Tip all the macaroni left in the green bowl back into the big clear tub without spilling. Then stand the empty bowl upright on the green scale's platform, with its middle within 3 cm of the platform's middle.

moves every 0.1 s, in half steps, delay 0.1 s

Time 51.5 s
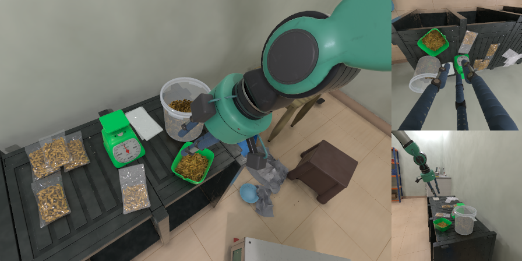C553 R504595316460590518466504406036e601438242

R529528529469566526500
R531532530465566526500
R533532530463568526500
R531534530461568526500
R529536529459568526500
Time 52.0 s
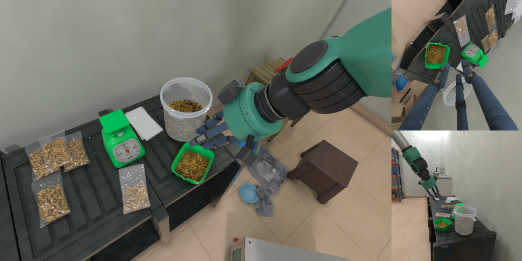C553 R512603323451585518423467446036e602442247

R528540531459566526500
R528540533457564526500
R532540536455564526500
R534540538453564526500
R534544538451562524500
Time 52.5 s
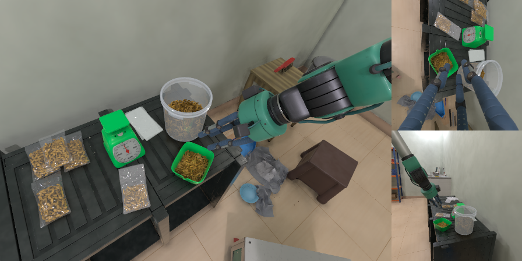C553 R519613331443581516419442507036e600447259

R532550542449560524500
R530556546449558522500
R530562544451554520500
R526568541457546518500
R518574541471532513500
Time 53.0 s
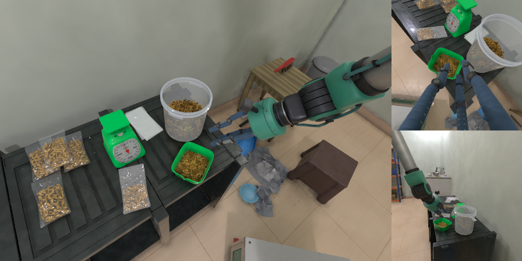C553 R528628343434574512455449573036e599457280

R510572537486518505500
R499556524
R493534512500502500500
R494514504
hold
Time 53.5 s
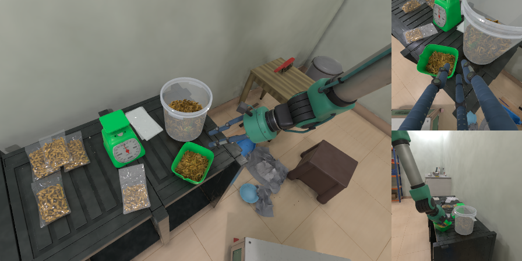C553 R528642349432573511466456583036e598471292

hold
hold
R494510502e490506509
R486522501
R474546505500498500500e472536531
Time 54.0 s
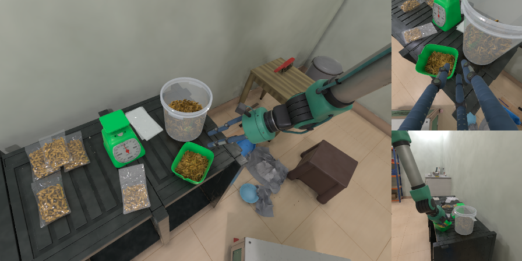C553 R528643349432573512466455583036e597472293

R466558506
R466560506500498500500
R472546505
R480532501
R482522501
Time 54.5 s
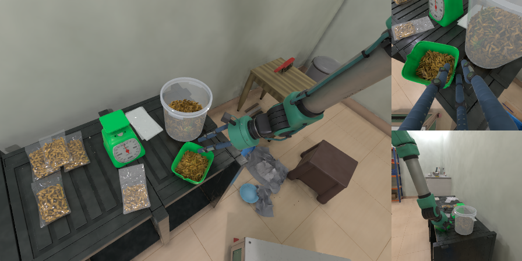C553 R520656351432573510465456582036e591483299

R490510498
hold
hold
R500498500500500500464
hold
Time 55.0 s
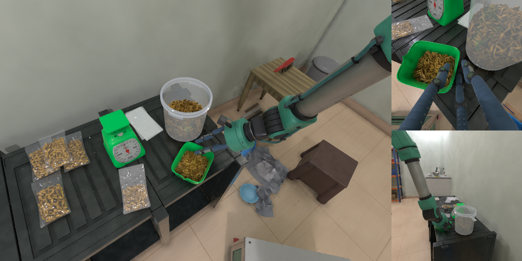C553 R518659350432573511465455582036e589486299

R500500500
hold
hold
hold
R500498500
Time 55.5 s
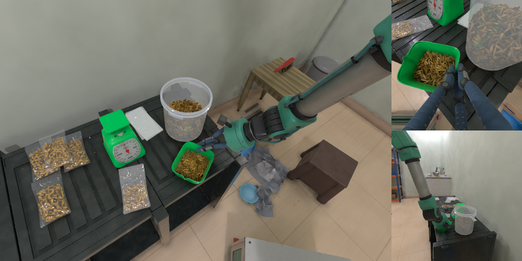C553 R518659350432573510465456582009e589486299

R500492500
R502484500
R502466498
R500450498500500500500
R498444496
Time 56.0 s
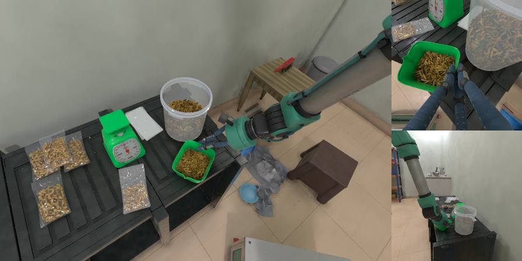C553 R518654350432573511465455582008e589484298

R500452496
R500472496
hold
hold
hold
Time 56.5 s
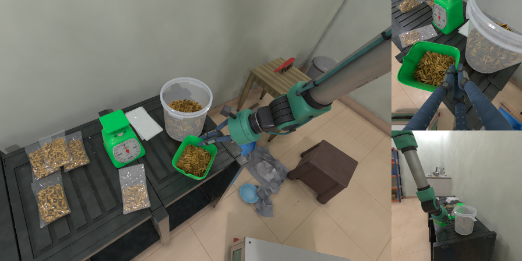C553 R518646349432573511465455582008e590475295

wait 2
R502484500
R502466500
R506436502
R510414504
R514394509
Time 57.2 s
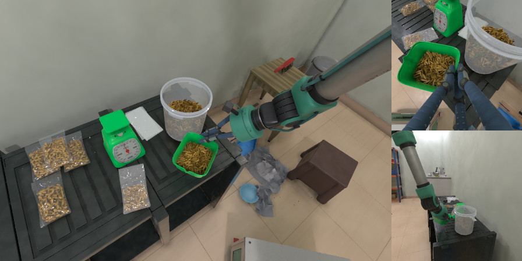C553 R519640350432573511465455582008e592470294

R513386513
R511388531
R508396550
R500418576
R495442598
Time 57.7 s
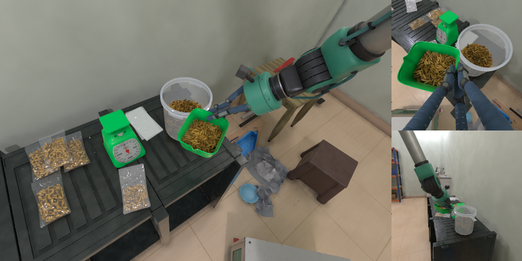C553 R522613355432573511465455582008e597448289

R491470612
R488486618500502500500
R492492618504506496500
R498492618508508492500
R505486612515510487500
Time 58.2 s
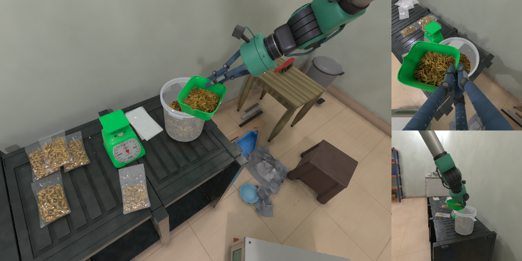C553 R520605383433574511465456582008e596449302

R507478604521514481500
R506468582527516477500
R505464560529516475500
R504464536529516473500
R503464520531516474500
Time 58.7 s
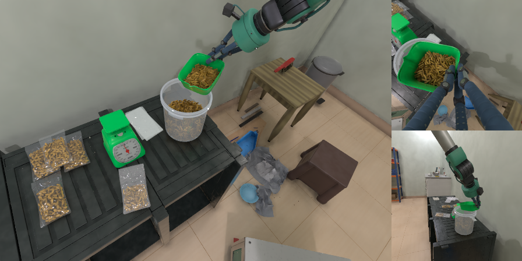C553 R521599407448579531465447577008e592447304

R502466502533516476500
R502468490533516476500
R499470478531516477500
R495472472533514478500
R494476466533512478500
